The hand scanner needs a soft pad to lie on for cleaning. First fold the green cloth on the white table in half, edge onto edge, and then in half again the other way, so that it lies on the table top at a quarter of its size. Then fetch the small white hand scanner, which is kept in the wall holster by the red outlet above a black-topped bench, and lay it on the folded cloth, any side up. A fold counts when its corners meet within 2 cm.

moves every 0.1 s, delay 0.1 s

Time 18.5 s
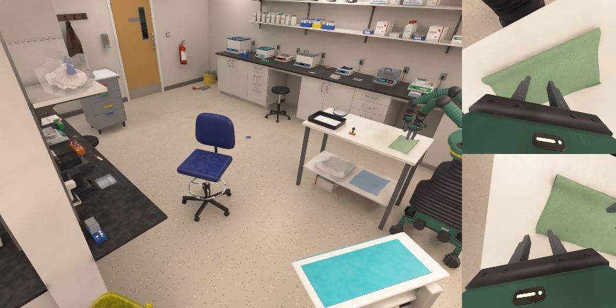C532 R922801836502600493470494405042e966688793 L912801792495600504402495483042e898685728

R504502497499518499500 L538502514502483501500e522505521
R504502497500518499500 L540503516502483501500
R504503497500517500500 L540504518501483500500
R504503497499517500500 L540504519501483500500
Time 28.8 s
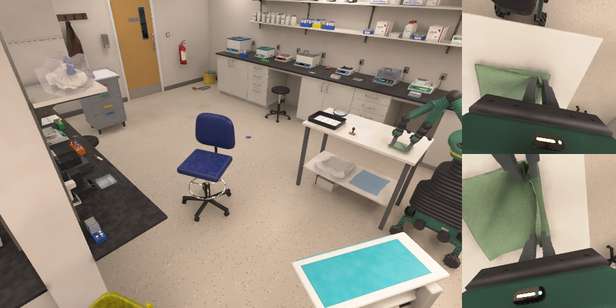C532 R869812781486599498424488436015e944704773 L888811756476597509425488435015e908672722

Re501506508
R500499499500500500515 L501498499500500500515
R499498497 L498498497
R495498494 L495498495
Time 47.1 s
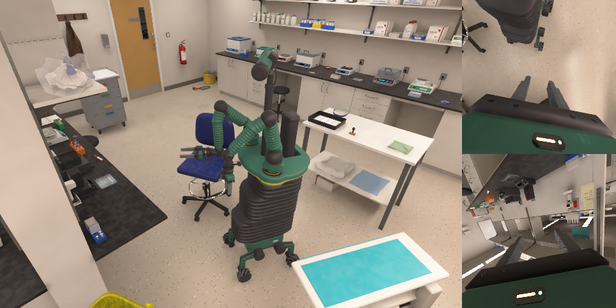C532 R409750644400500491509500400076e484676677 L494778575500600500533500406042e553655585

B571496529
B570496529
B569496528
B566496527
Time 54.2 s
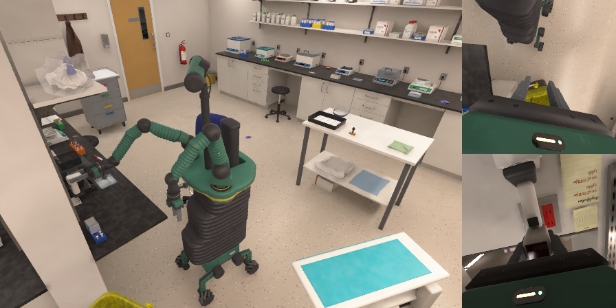C532 R268742563429501429571500429044e367685630 L427778520500600500559500419042e478655544

R532496532
R531497530
R527497526
R521497519
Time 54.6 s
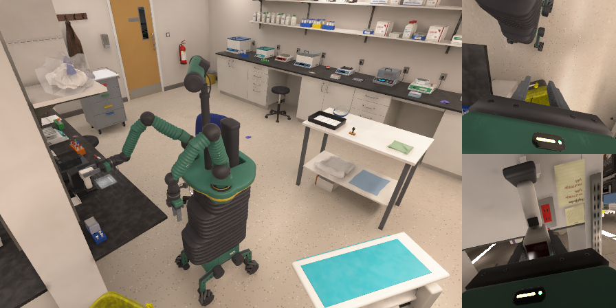C532 R279742574429501429571500429044e371679634 L427778520500600500559500419042e478655544

R512497511
hold
hold
hold
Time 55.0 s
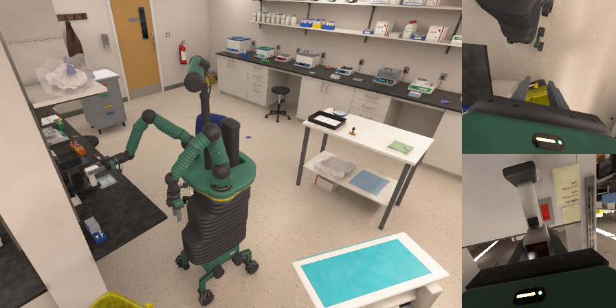C532 R283741578430500429571500430044e373676637 L427778520500600500559499419042e478655544

hold
R501498501500501500500
R497500506501503499500
R491504515503505497500e499500505
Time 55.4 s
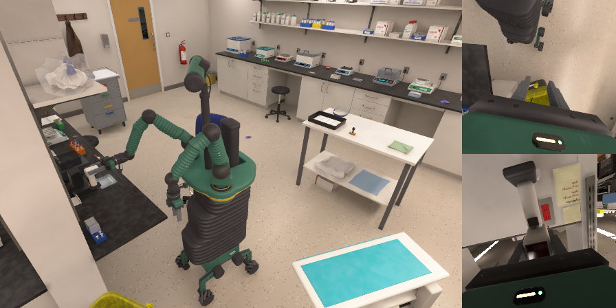C532 R282742579428501430570500428044e373676637 L427778520500600500559499419042e478655544

R484509526505509495500e500498509
R480513538506513492500e502496511
R480516548508515489500e505494513
R483518556509515486500e508491516
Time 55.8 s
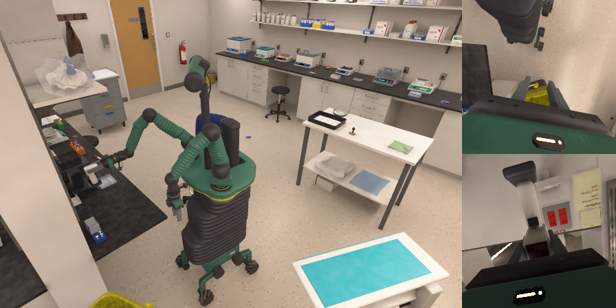C532 R275747590420512441559500419044e373675640 L427778520500600500559500419042e478655544

R488518560510515484500e511489518
R495518562510515482500e513488521
R503517560509514480500e515488524
R510515557508512479500e515490529
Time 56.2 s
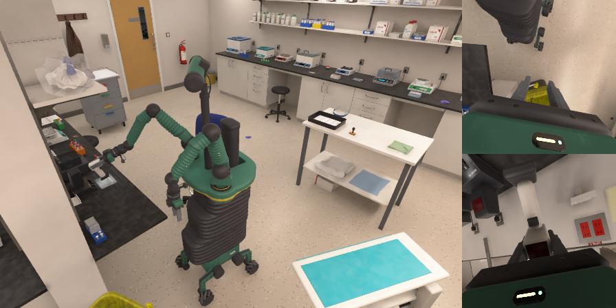C532 R270756615416539463541500409044e378671648 L427778520500600500559499419042e478655544

R515513551508509480500e514493532
R519511546507508481500e513496534
R525509545507508479500e513497531
R531509543506507477500e513496519
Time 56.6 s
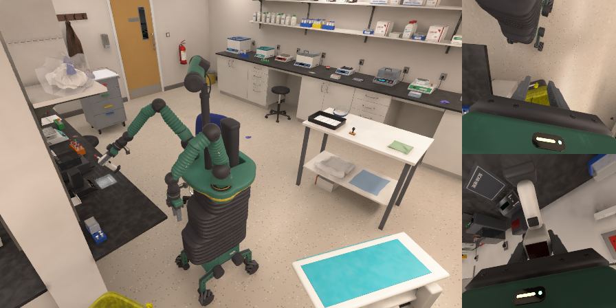C532 R277763639430569482526500403044e386666664 L427778520500600500559499419042e478655544

R536508540505506477500e511493502
R542506532504505477500e509491486
R546502529504505478500e508489478
R552499526504505478500e509490477
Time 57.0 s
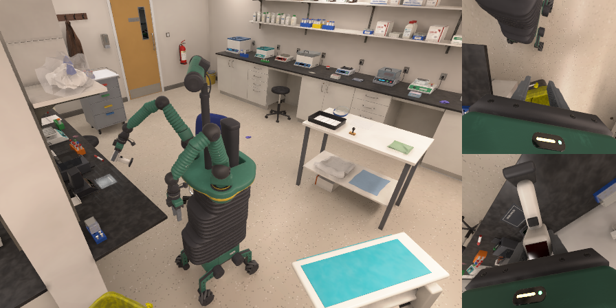C532 R291766653451587491518500402044e390664663 L427777520500600500559499419042e478655544

R558496522504505477500e511491481
R561492518504505478500e513491485
R560488512503504481500e516490488
R554487505502503484500
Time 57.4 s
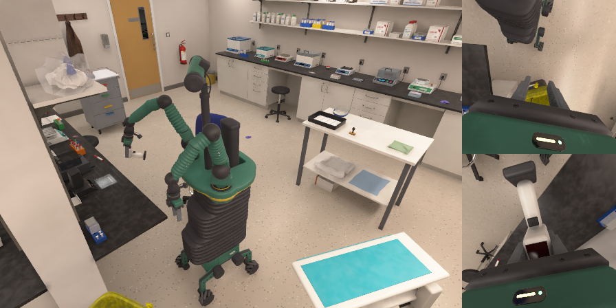C532 R318764662482598498511500401044e398658655 L427777520500600500559499419042e478655544

R543488501501502487500
R529490499501502491500
R515494499
hold
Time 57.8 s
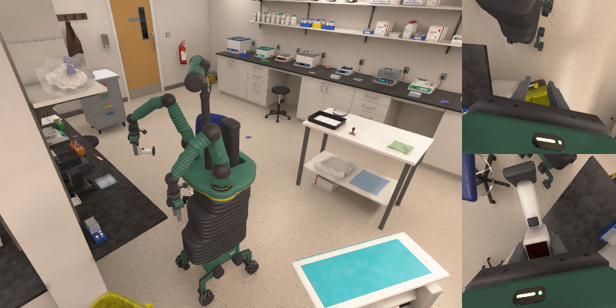C532 R330761663494600500508500400044e402656653 L427778520500600500559499419042e478655544

hold
hold
hold
hold
B497500496
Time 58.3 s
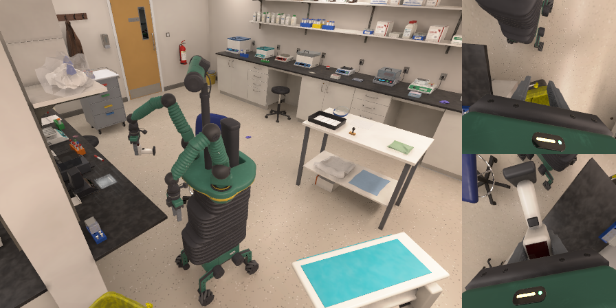C532 R331761663495600500508500400044e403656653 L427778520500600500559499419042e478655544

B491501488
B484502478
B477502469
B471503460
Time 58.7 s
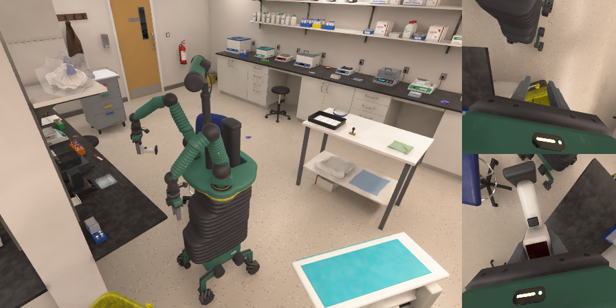C532 R337761672495600500503500400044e411656660 L426778524501600500554499416042e479655547

B465504451
B459505444
B454506438
B451507432
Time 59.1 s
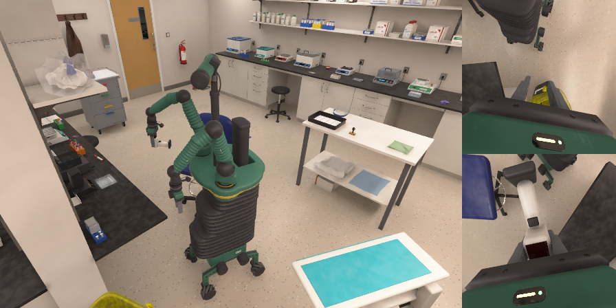C532 R358761696495600501490500401044e428656673 L427778538501600500543499410042e482655552

B448508427
B445508424
B443508422
B442508421
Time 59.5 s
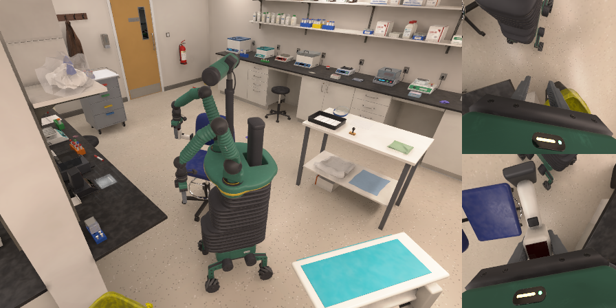C532 R400761729495600502468500405044e463655691 L432778559500600499522499402042e488655561

B442509421
B443509422
B445508424
B448507428
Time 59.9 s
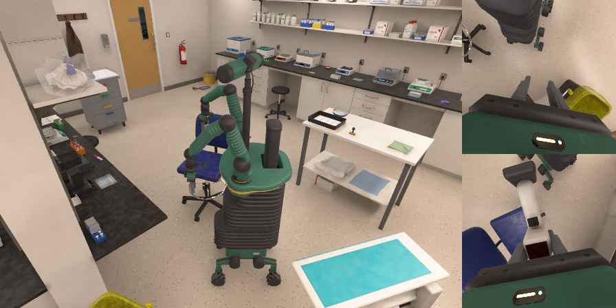C532 R460761755495600503444500417044e515655702 L445777584500600499495499400042e501655570

R500498498500500499500 B452507433
R500498498 B456506439
B460505446
B466504453
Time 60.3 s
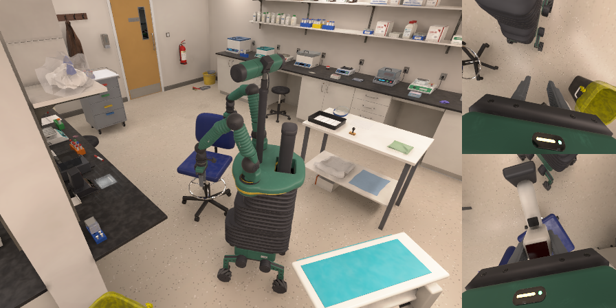C532 R502761763496600503430500429044e541656702 L456777597500600499477499403042e507655574

B472503461
B479502470
B485501480
B492501490
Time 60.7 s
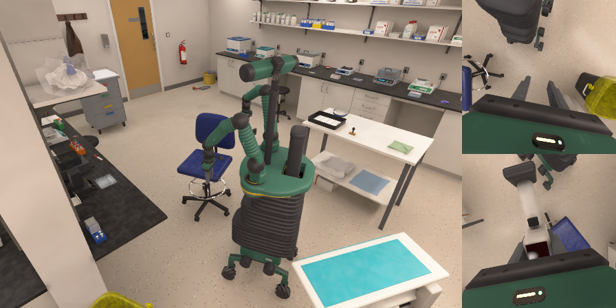C532 R533761764497600504421500439044e565656698 L467777605500600499464499407042e514655576

B497499497
B498496498
B495493497
B492489495
